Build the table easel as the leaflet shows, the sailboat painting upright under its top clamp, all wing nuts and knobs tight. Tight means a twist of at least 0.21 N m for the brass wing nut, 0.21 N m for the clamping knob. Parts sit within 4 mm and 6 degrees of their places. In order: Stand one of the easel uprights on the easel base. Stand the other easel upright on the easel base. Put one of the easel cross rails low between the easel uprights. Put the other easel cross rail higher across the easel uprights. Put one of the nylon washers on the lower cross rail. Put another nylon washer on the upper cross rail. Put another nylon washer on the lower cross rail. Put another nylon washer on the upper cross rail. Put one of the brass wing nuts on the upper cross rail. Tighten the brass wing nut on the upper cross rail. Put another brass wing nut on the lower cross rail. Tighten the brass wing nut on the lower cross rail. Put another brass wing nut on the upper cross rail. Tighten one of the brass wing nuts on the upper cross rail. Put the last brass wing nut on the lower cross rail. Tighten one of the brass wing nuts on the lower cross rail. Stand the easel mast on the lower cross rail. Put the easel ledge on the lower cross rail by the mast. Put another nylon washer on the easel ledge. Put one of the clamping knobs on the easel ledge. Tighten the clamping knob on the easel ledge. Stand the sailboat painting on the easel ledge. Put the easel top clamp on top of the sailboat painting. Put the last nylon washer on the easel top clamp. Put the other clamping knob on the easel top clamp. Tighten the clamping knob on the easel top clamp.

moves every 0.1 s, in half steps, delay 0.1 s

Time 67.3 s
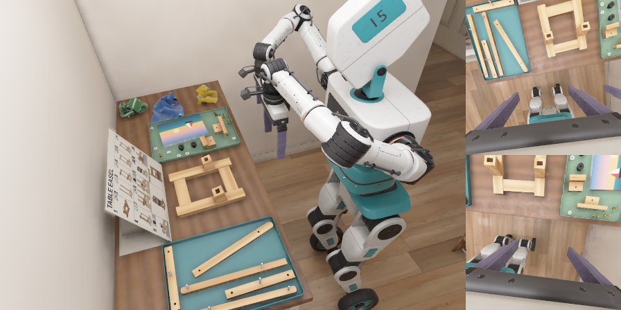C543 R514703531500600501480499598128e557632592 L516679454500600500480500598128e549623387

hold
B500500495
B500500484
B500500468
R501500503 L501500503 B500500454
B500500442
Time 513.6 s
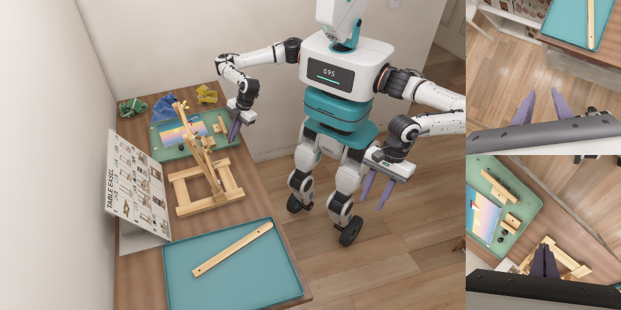C543 R476728516462592493570524433002e475677590 L586708408481596482431500572042e670656442

R512494450504470522500
R512498450507472521500
R511496447506472523500
R510494449505474525500
R508496448507476526500
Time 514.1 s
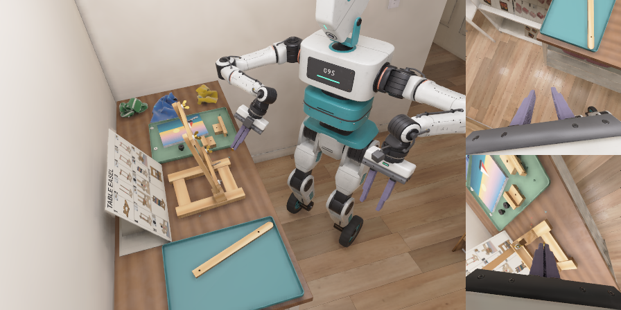C543 R479726502445583486578544455002e477674576 L586708408481596482431500572042e670655442

R500496446508480529500
R494496445508484533500
R493498447507488535500
R494500445507488535500
R495500444507488535500
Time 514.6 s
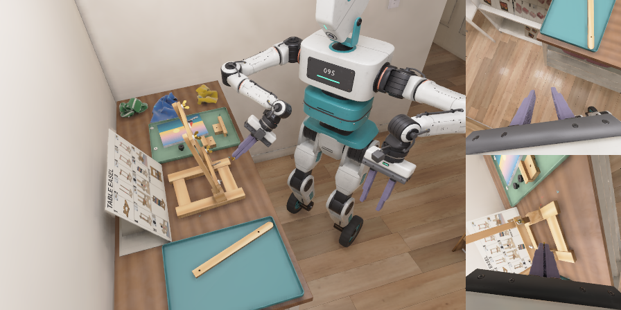C543 R479725488427565481568568472002e483673560 L586708408481596482431500572042e670655442

R499500444509488536500
R499498444509488536500
R499496444508488533500
R498496445509488531500
R497498449510488530500
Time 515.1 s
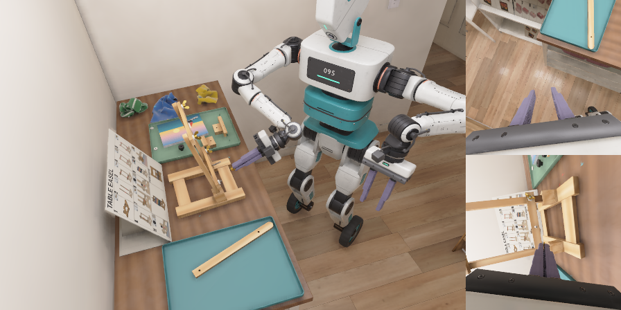C543 R479725472411539476543589484002e495674544 L586708408481596482431500572042e670655442

R491498460510490525500
R487500473513492518500
R481504484515492510500
R478506491517494506500
R476506495515496505500
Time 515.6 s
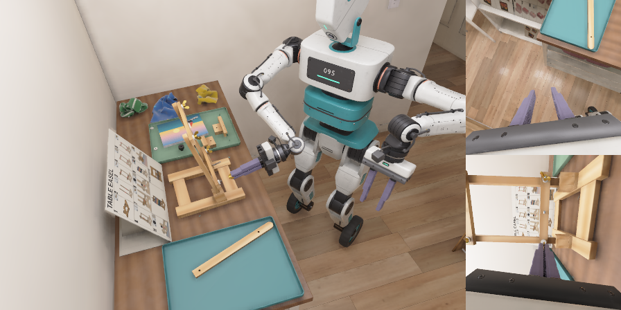C543 R476725462407523472525597498002e502675537 L586708408481596482431500572042e670655442

R478504495513496505500
R482502495512496504500
R487502498508498502500
hold
hold
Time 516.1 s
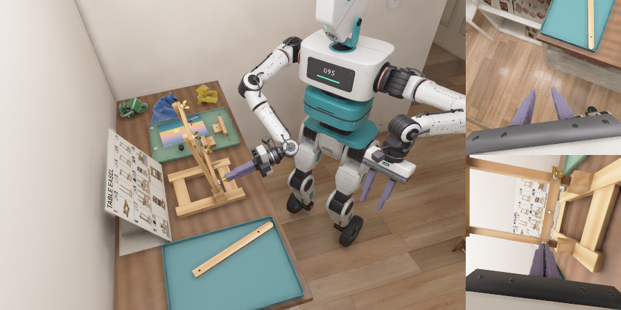C543 R471726461407522471520597510002e501674537 L586708408481596482431500572042e670655442

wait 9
R498500499
hold
R498500499
R499502497
R496502498
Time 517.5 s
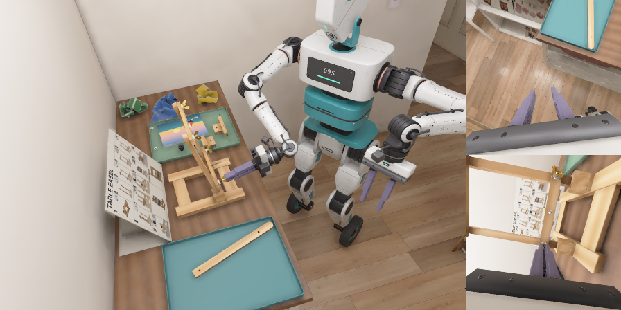C543 R470726461407523472520597510002e501674537 L586708408481596482431500572042e670655442

hold
R496500498
R496502498
R496502498
hold
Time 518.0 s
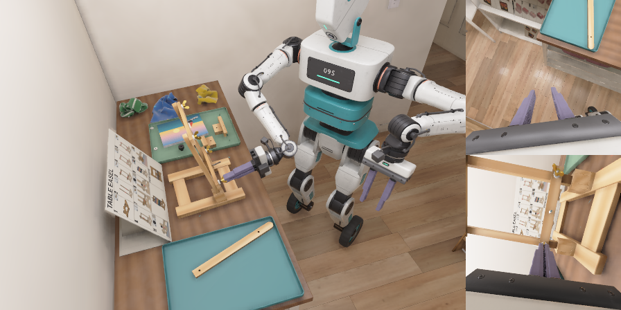C543 R470727461407523472520597510002e501674537 L586708408481596482431500572042e670655442

hold
R499500502
hold
hold
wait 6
R500500500463508488500
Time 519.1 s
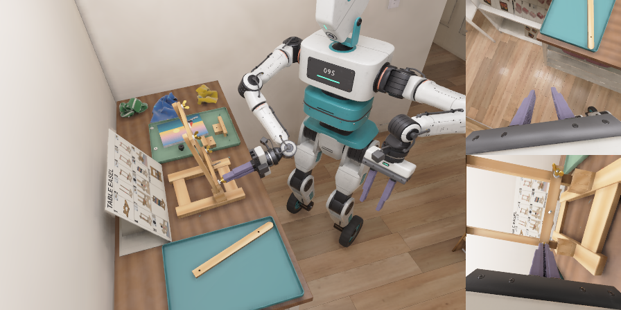C543 R469727461407523472520597510002e501675538 L586708408481596482431500572042e670655442

R498500499424518477500
R496502500410522475500
R496502500407522475500
R496502498407520475500
R496502498410520475500
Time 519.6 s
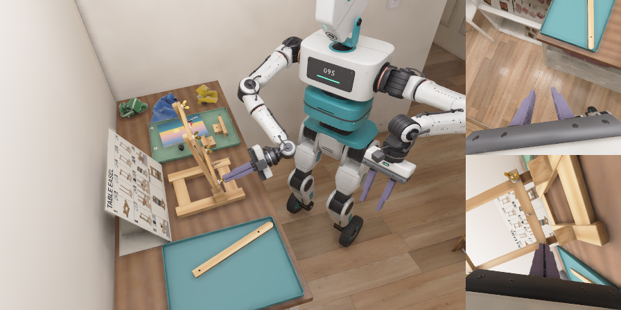C543 R469727461407523471535578449002e499682541 L586708408481596482431500572042e670655442

R498500499410522475500
R496500498408522474500
R496500498408522474500
R498500499408522474500
R498500499407522475500e506532510
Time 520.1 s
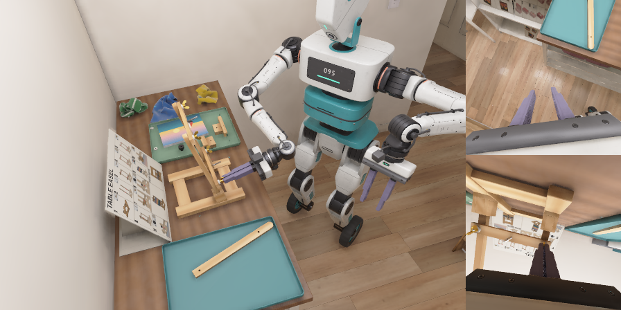C543 R468727461407523471530501405002e499693545 L586708408481596482431500572042e670655442

R496500498409522476500
R496500500410522475500
R496500500408522474500
R496500500408522474500
R496500500408522474500
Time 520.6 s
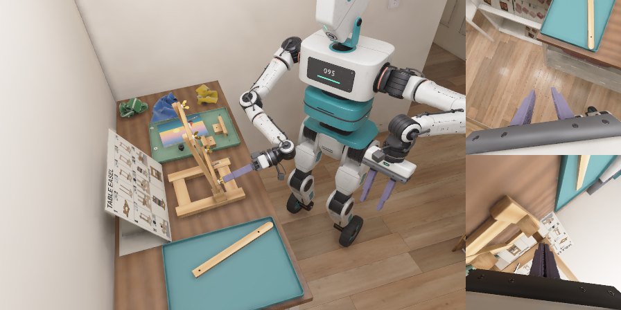C543 R468727461407522470502423436002e501703548 L586708408481596482431500572042e670656442

R496500500408522474500
R496500500410522475500e519528507
R497500501410522475500
R497500501408522474500
R497500501408522474500
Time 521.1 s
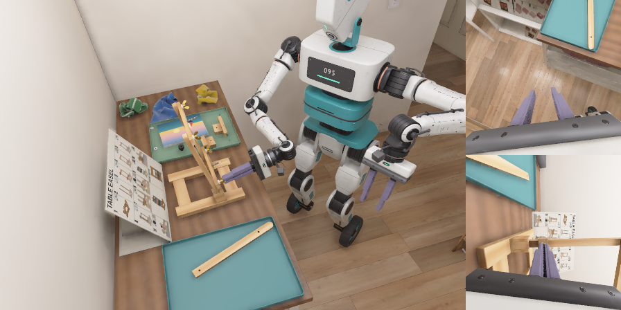C543 R468727461407521471473405518002e506712551 L586708408481596482431500572042e670655442

R497500501408522474500e521526506
R497500501408522474500
R497500501408520474500
R497500501408520474500
R497500501408522474500e526520502
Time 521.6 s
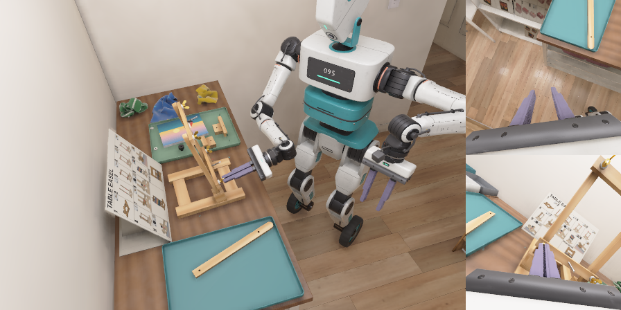C543 R468727461406522472466463586002e513720552 L586708408481596482431500572042e670656442

R497502501408522474500
R498502499408522474500
R498502499408522474500
R498502499408522474500e528514498
R498502499410522475500
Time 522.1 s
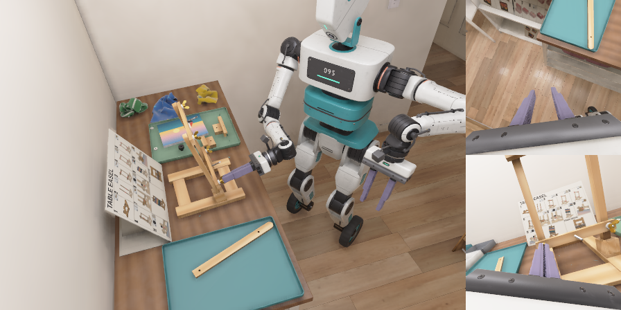C543 R468727460407522472486550585002e522726553 L586708408481596482431500572042e670655442

R498502499410522475500
R498502499408520474500
R498500499414520475500e523508498
R498500499447512485500
R498500499480504495500
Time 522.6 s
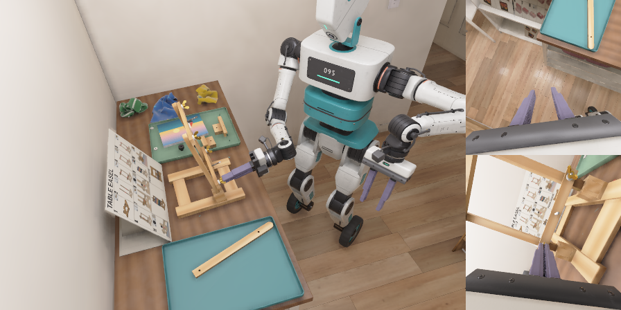C543 R468727460407523472518597519002e529729553 L586708408481596482431500572042e670655442

hold
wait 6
R496500498500500500540
hold
hold
R499500497
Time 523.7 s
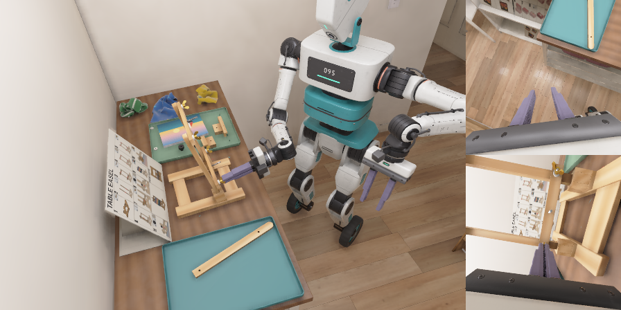C543 R468727460407523472521597510009e530729553 L586708408481596482431500572042e670655442

hold
hold
R500500500506498501500
R500500500538490510500
R502500501574482522500
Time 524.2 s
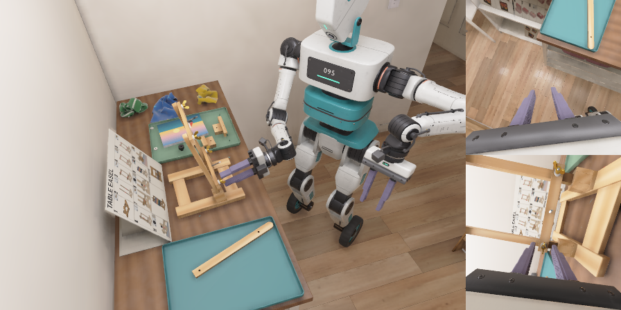C543 R468727460407523472520597512042e530729553 L586708408481596482431500572042e670655442

R502502501594478527500e468488502
R500502500597478529500
R497502501598478527500
R500500500598478527500
R501498498596476526500e465478498
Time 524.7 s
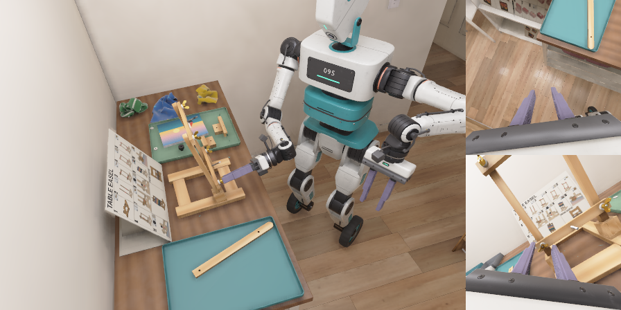C543 R468728460406522472490558581042e522726553 L586708408481596482431500572042e670655442

R500500500596478526500
R499500502598478527500
R500500500598478527500
R500498500598476527500e467472494
R498500499598476527500
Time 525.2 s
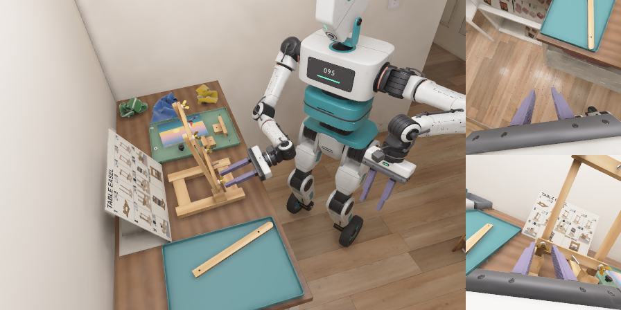C543 R468727461406521472466467588042e514721553 L586708408481596482431500572042e670655442

R498500499596478528500
R500500500596478528500
R501500498598478527500e473464491
R500500500598478527500
R499500502596478526500
